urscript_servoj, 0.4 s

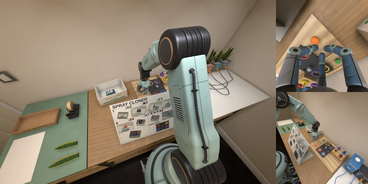R joints 2 33 101 0 42 -16, 509 -15 105, 1 0 -100, 97 25 1, 16, tips 0 -19 144, 13 7 143, -12 7 143. Torso joints 322. Base. Head -18 50. Camera 40 186 709, 61 -20 -77, -31 -95 0
servoj([0.0267, 0.5731, 1.7676, -0.0029, 0.7247, -0.2761])
rq_move(227)
set_thumb([0.000, -0.019, 0.144])
set_index([0.013, 0.007, 0.143])
set_middle([-0.012, 0.007, 0.143])
set_torso([0.322])
set_base([0.000, 0.000, 0.0000])
set_head([-0.3156, 0.8730])

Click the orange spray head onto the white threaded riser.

servoj([0.0404, 0.5806, 1.7931, -0.0041, 0.6906, -0.2802])
rq_move(201)
set_thumb([0.000, -0.023, 0.147])
set_index([0.020, 0.011, 0.146])
set_middle([-0.020, 0.012, 0.147])
set_head([-0.3130, 0.8721])
